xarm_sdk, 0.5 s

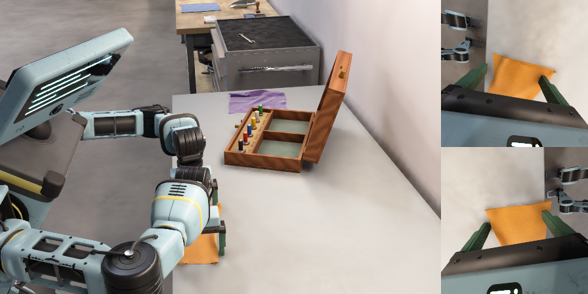R 488 -102 14, -1 4 -100, -100 -1 1, 110. L 485 85 14, 0 -4 -100, 100 2 0, 110. Base. Camera 494 -1037 794, 6 88 -47, 100 -9 -4
right.set_servo_cartesian([488.5, -102.3, 13.5, 179.7, 2.0, -89.6])
right.set_gripper_position(850)
left.set_servo_cartesian([485.2, 84.7, 13.7, 179.9, 2.1, 90.9])
left.set_gripper_position(847)
base.move(0.0, 0.0, 0.0)

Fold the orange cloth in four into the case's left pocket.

right.set_servo_cartesian([510.0, -102.5, 11.3, 179.7, 2.0, -89.5])
right.set_gripper_position(848)
left.set_servo_cartesian([506.6, 85.8, 10.8, 180.6, 2.1, 90.8])
left.set_gripper_position(848)
base.move(0.0, 0.1, 0.0)
